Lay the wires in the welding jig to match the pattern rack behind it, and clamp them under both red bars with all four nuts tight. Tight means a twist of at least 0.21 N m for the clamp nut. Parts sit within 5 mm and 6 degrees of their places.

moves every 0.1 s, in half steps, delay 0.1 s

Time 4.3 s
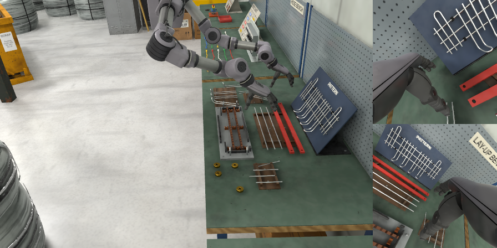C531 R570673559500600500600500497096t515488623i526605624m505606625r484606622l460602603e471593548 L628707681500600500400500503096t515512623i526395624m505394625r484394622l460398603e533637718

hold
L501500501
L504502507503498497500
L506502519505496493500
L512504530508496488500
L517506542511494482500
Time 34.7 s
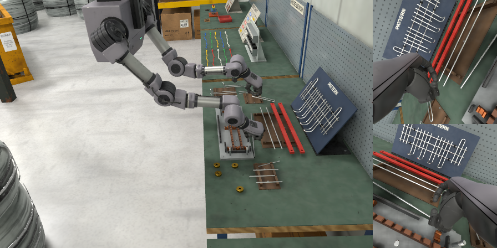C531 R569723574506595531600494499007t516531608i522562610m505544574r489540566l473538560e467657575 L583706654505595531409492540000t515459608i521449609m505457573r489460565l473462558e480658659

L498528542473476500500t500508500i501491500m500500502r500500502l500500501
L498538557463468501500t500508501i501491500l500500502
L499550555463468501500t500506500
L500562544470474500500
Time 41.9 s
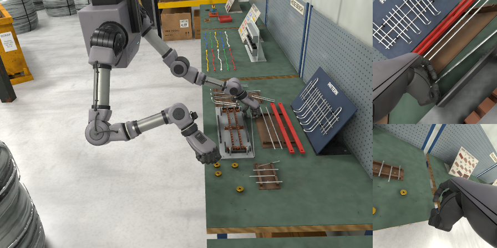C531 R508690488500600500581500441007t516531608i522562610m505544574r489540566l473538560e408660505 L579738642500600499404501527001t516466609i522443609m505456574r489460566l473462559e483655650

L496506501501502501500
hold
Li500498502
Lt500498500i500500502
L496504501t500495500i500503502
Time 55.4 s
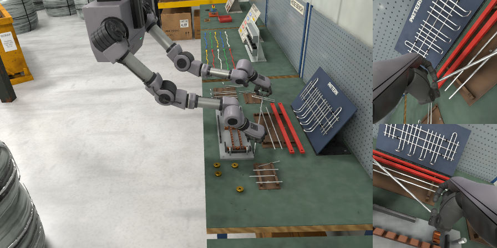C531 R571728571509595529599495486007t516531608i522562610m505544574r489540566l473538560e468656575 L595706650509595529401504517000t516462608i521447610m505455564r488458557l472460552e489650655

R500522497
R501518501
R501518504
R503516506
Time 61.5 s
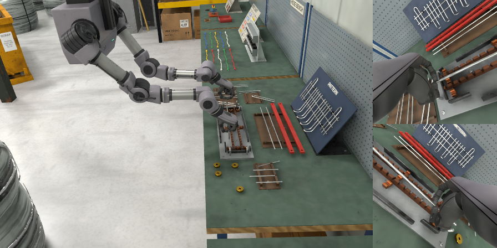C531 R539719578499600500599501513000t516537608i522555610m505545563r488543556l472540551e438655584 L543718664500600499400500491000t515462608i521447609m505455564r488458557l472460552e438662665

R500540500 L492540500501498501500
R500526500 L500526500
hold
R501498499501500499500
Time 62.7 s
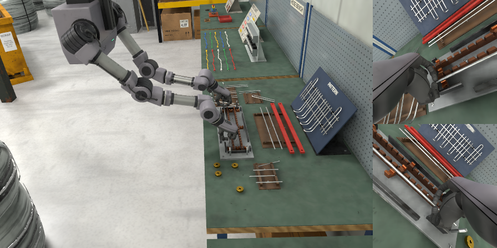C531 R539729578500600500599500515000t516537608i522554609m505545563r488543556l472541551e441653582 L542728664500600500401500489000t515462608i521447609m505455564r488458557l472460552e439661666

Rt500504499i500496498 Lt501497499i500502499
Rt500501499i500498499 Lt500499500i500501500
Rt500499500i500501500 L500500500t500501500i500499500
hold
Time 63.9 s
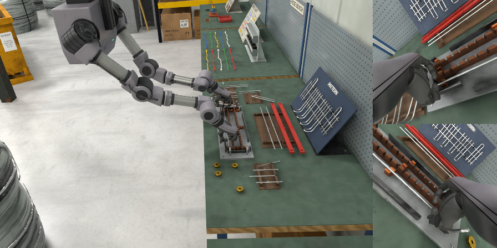C531 R539730578500600500599500515002t515534608i522558609m505543570r489541563l473538556e441653582 L542729664500600500401500489002t515466608i522441609m505457573r489460565l473462559e439661666

Ll500500501
Ri500502501
hold
R501494501 L500496500
R501486501 L500488500
R501472501i500502501 L500474500
R500460500i500499500m500500502r500499501l500499502 L500462500
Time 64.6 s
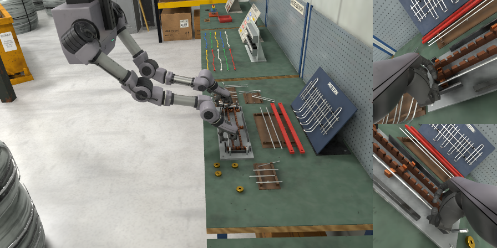C531 R539728578500600500599500515003t515534608i522560610m505543570r489541563l473538556e440654582 L542727664500600500401500489002t515466608i522441609m505456574r489460566l473462560e438661665

R499450499t500499501i500501500m500500503r500499502l500499503 L500454500t500501500i500498500
R500444500m500500503r500499503 L501450499
R500456500m500500502 L501460499
R500480500l500500501 L500482500t501501500
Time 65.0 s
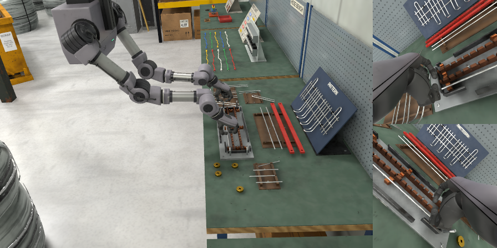C531 R539717578500600500599500515004t515533609i522561610m505543573r489540565l473538559e437656584 L542717664500600500401500489004t515467608i522440609m505456574r489460566l473462560e437662664

Rm500500501
R500500500500502500500
hold
hold
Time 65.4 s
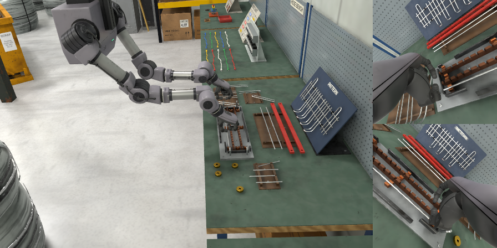C531 R539715578500600500599500514005t515533609i522561610m505543574r489540566l473538559e437656584 L542716664500600500401500489005t516468608i522439609m505456574r489460566l473462560e437662664

hold
B504499501
B514498503
L503498500 B527496506
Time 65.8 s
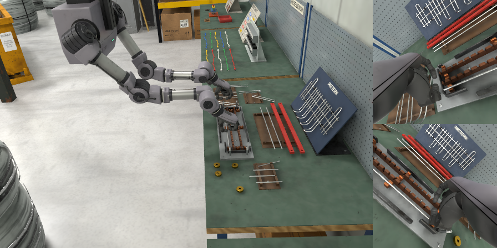C531 R541716578500600500599500514005t515533609i522561610m505543574r489540566l473538560e439656584 L543716664500600500401500489005t516468608i522439609m505456574r489460566l473462560e439662664

B540494508
R504498499 B551492510
B558491512
B560491513
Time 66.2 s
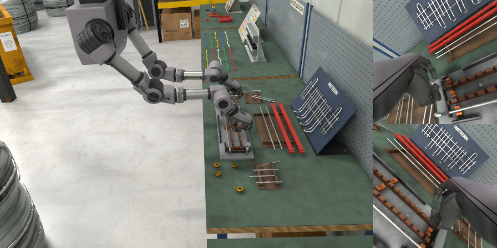C531 R563716577500600500599500517005t515533609i522561610m505543574r489540566l473538560e460656580 L562716663500600500401500486005t516468608i522439609m505456574r489460566l473462560e458662661

B559491513
B555491512
B545493509
B532495507
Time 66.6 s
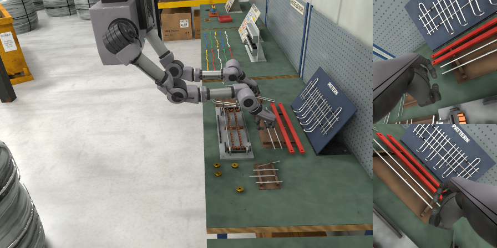C531 R588715577500600500598500520005t515533609i522561610m505543574r489540566l473538560e484656577 L585715664500600500402500483005t516468608i522439609m505456574r489460566l473462560e479662657

B518497504
hold
hold
hold
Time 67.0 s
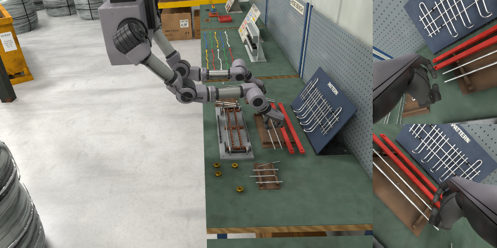C531 R592716578500600500598500521005t515533609i522561610m505543574r489540566l473538560e489656577 L588716664500600500402500482005t516468608i522439609m505456574r489460566l473462560e484662657

hold
hold
hold
L500500500
hold
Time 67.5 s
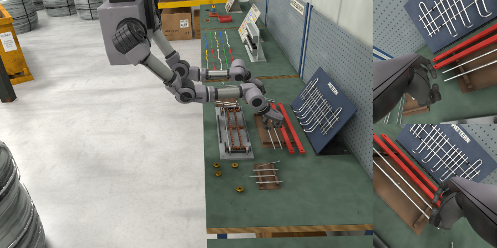C531 R592716578500600500598500521005t515533609i522561610m505543574r489540566l473538560e489656577 L588716664500600500402500482005t516468608i522439609m505456574r489460566l473462560e483662657

hold
hold
R499500476504504496500 L508500517495506491500
R500500450512508492500 L516500532487514483500
R497502423522514485500 L523502531478524474500
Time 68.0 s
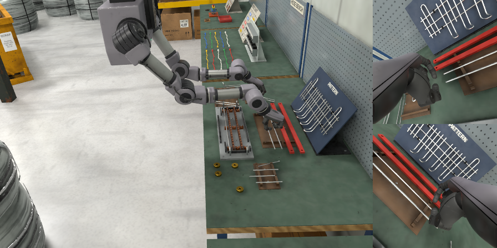C531 R592716573503600504598497518005t515533609i522561610m505543574r489540566l473538560e488658573 L590716667506600496401505487005t516468608i522439609m505456574r489460566l473462560e483663661

R499504408529520476500 L529506519473528468500
R502516419531524471500 L525516501473526471500
R502528446529524473500 L520530487477520478500
R501540475518514484500 L512538489488510487500
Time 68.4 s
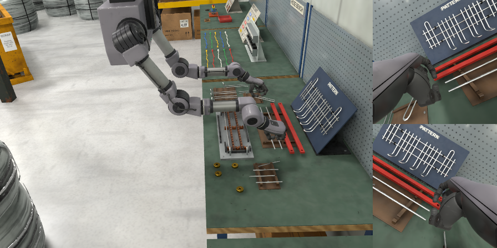C531 R593718558522595523597477500005t515533609i522561610m505543574r489540566l473538560e481663560 L596719667522594476403524502005t516468608i522439609m505456574r489460566l473462560e483664671

R499546490 L506540497
R500530500 L499528499
R501510501 L500510500
hold
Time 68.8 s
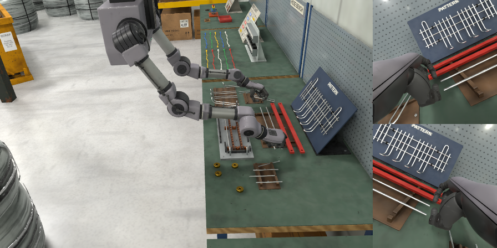C531 R593725557526593525597474497005t515533609i522561610m505543574r489540566l473538560e482662559 L596725667524593474403526503005t516468608i522439609m505456574r489460566l473462560e485663671

hold
R499510517 L501510483
R499522531 L498520466
R499532534 L499530463
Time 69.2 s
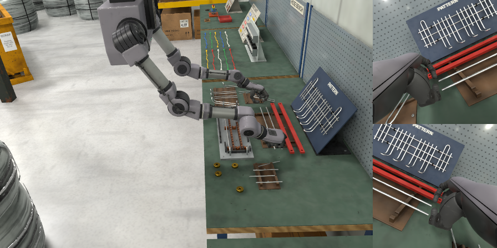C531 R593727560525593525597474497005t515533609i522561610m505543574r489540566l473538560e482662561 L596727663524593474403526503005t516468608i522439609m505456574r489460566l473462560e485662669

R499536528500502500500 L498534469
R499530517 L499530482
R500522506 L500522494
R500516500 L500518500
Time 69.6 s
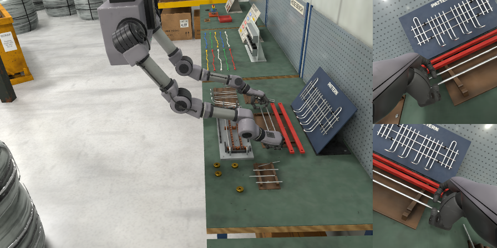C531 R593733564526593525597474496005t515533609i522561610m505543574r489540566l473538560e485660563 L596733659524593474404526503005t516468608i522439609m505456574r489460566l473462560e489660667

R500512500 L500514500
hold
R501502499
hold
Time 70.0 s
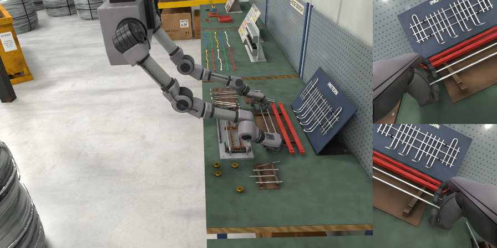C531 R593735564526593525597474496005t515533609i522561610m505543574r489540566l473538560e486660563 L596735659524593474404526503005t516468608i522439609m505456574r489460566l473462560e490659667

Rt500503500i500496500 Lt500496500i500503500
Rt500505500i499495500 Lt500495500i500505500
Ri499495500
Rt500504500i499494500 Lt499500500i500505500
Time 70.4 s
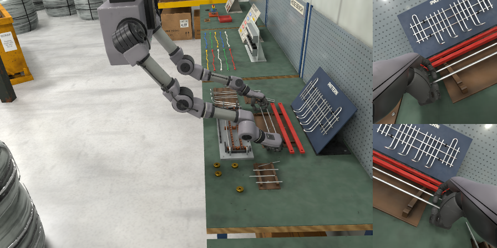C531 R593735564526593525597474496000t515536609i522556610m505543574r489540566l473538560e486660563 L596735659524593474403526503000t516464608i522443609m505456574r489460566l473462560e490659667

R500500500t500498500i499495500 Lt500502500i500505500
Rt500499499i500499499 Li500505500
Rt501503497i500498497m500500499r500500499l500500499 Lt500499499i500500499
Rt501507496i500496496m500500497r500500497l500500497 Lt500495498i500501498m500500499r500500499l500500499
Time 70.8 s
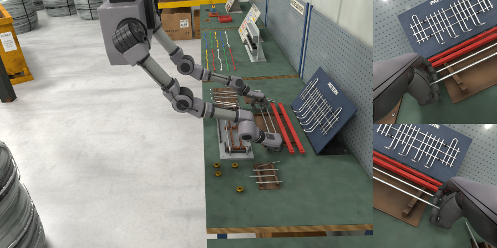C531 R593735564526593525597474496000t515535608i521554609m505543574r489540566l473538559e486660563 L597735659524593474404526503000t516466608i521447610m505456574r489460566l473462560e490659667

Rt501507497 Lt501492497i500503497m500500497r500500497l500500497
Ri500495498m500500497r500500497
Rm500500497r500500497l500500498 Li500505497m500500497r500500497
Rm500500497l500500498 Li500505497m500500497r500500497l500500498
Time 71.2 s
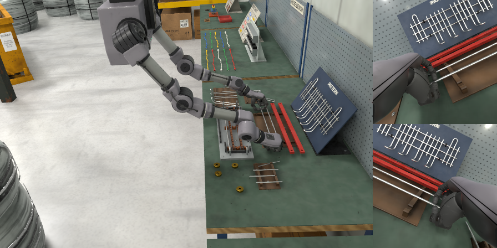C531 R593735564526593525597474496000t516537608i521554609m505543569r489540561l473538556e486660563 L596735659524593474403526503000t516463607i521447609m505456570r489460563l473462557e490659667

Rt501506498i500494497m500500497r500500497l500500498 Lm500500497l500500498
Rm500500497r500501497l500500498 Lm500500497r500500497l500500498
Lt501494498m500500497r500499497l500500498
R500496500m500500497r500501498l500501498 L500496500
R500486500 L500486500m500500497r500499498l500499498
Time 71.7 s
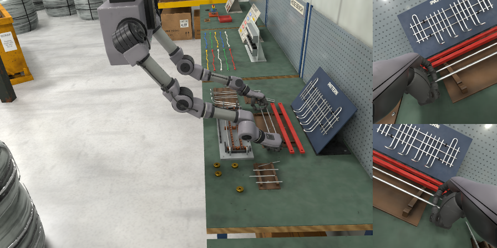C531 R593735564526593525597474496000t516537608i521553609m505544566r488541558l473538553e486660563 L596735659524593474403526503000t516463608i521447608m505456566r488459558l473462554e490660667

R500474500 L500474500
R500460500m500501498r500501499l500501499 L500460500499502501500i499506498m500499498r500499498l500499498
R497444500 L497446500
R490428501 L490428501
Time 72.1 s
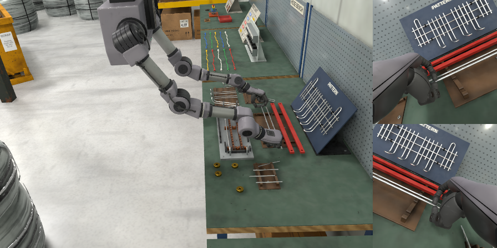C531 R593726564526593525597474496000t516537608i521553609m505544563r488542557l472539552e481663564 L596726659524593473403526503000t516463608i521447609m505456564r488458556l473461552e485662667

R467436500500498506500r500501499l500501499 L466436502500500506500t500493497m500499499r500499499l500499499
R435456503501498513500 L435456503500500511500
R408478504502500517500 L408480504501500516500
R392494504501500518500 L392496504501500518500
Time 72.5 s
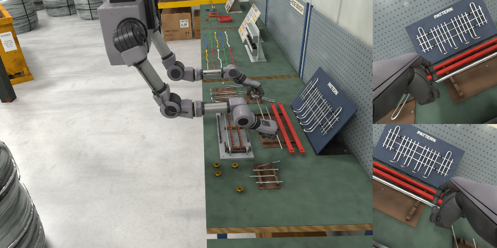C531 R580716564519595525598481496000t516537608i521553609m505545563r488543556l472540551e468669566 L584716659518595474402519503000t515462608i521447610m505455563r488457555l472460551e471669665

R387500504501498518500 L387500504501500521500
R385502506501498521500 L382502505501502521500
R395510505502500520500 L392510504499502520500
R414524504502500517500 L414524504499500517500
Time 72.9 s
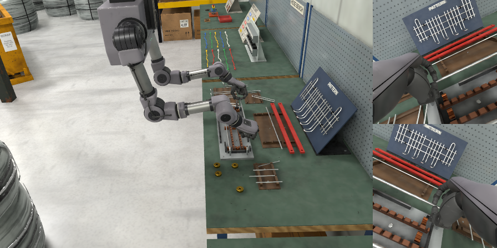C531 R556717565506597525600495496000t516537608i521553609m505545563r488543556l472540551e450673568 L559717660504596474400505503000t515462608i521447610m505455563r488457555l472460551e453673664

R445536502501498513500 L445536502500500511500
R476546501 L476546501500502506500
R496540501 L496538501t501494497i500507495l500499500
R500520500 L500518500
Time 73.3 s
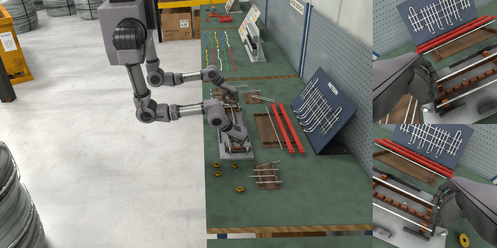C531 R548725565500597526600500497000t516537608i521553609m505545563r488543556l472540551e445674568 L552725660499596474400500503000t515462608i521447610m505455563r488457555l472460551e448674665

L500504500
hold
hold
R503508500 L503510500
R506518500 L503518500
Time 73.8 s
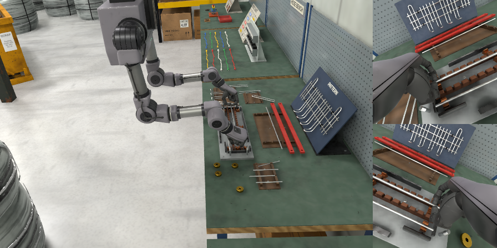C531 R548726565500597526600500497000t516537608i521553609m505545563r488543556l472540551e445674568 L552726660499597474400500503000t515462608i521447610m505455563r488457555l472459551e448674665

R503518500 L501518501
R500514500 L501514501
R500508500t500506497
Rt500505498i500496498 L500502500t501496498i500505497
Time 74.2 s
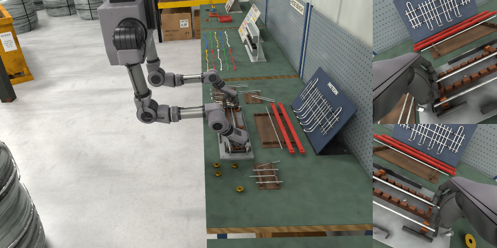C531 R549729566500597526600501497000t516537608i521553609m505545563r488543556l472540551e446674568 L552729660499596474400500503000t515462608i521447610m505455563r488457555l472459551e448674665

Rt500502499i500498499 Lt500499499i500502499
R500500500t501500500i500501500 Lt500501500i500499500
Rt500499500
Rt500499500i500501500 Lt500501500i500499500
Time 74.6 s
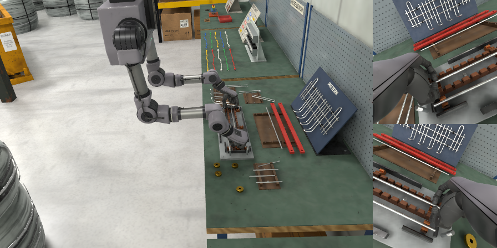C531 R549729566500597526600500497000t516536608i522555610m505545563r488543556l472540551e446674568 L552729660499597474400500503000t515464608i521447610m505455563r488457555l472459551e448674665

Rt500498500i500501500m500500501 Lt500503500i500496500m500501503r500501503l500501502
Rt500497500i500504500m500499505r500498504l500499504 Li500494500m500501506r500502506l500501504
Rt500498500m500498507r500499505l501498505 Lr500503507l500501504
Rm500499507r500499505l501498506 Lm500500506r500501506l500501505
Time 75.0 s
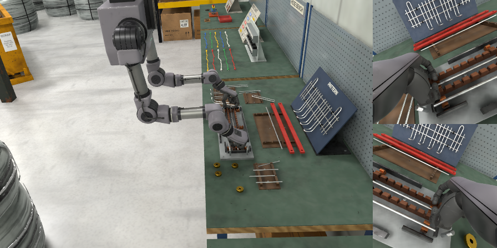C531 R549729566500597526600500497001t516534608i522557610m505544566r488542558l472539553e446674568 L552729660499596474400500503001t515466608i522443609m505456567r488459560l472460553e448674665

Rm500500506r500499506l500499504 Lm500501505l500501504
Ri500501500m500501504r500499505l500500503 Lr500500502l500501503
Rm500501503r500499504l500500502 Ll500501501
hold
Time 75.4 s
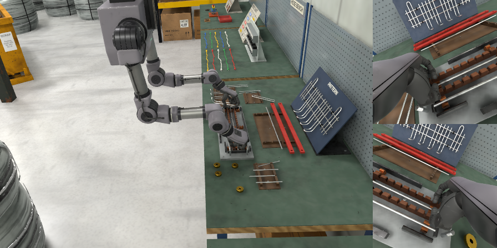C531 R549729566500597526600500497003t516534608i522559610m505543573r489540564l473538558e446674568 L552729660499596474400500503003t515467608i522441610m505457572r489460564l473462558e448674665

Rm500500501
hold
R500498500
R500490500 L500492500
R500480500 L500480500
R500468500 L500466500l500500501
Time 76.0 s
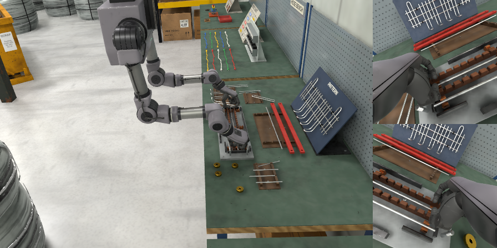C531 R549728565500597526600500497003t516534608i522559610m505544574r489540566l473538559e445674568 L552728660499596474400500503003t515467608i522441610m505457573r489460565l473462558e448674665

R500456500t500499500i500501500 L500456500t500501500i500499500m500500501r500500501
R500448500 L500448500
R500450500i500501500 L500448500m500500501r500500501l500500501
R500468500t500499500 L499468499r500500501
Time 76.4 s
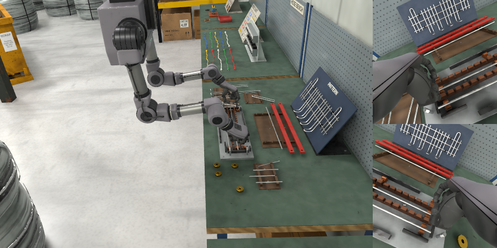C531 R549718565501597525600500497004t516533608i522560610m505544574r489540566l473538559e445674569 L552718660500597474400500503004t515467608i522440610m505457573r489460565l473462559e448674664

L500488497
hold
L500500500
B501500500
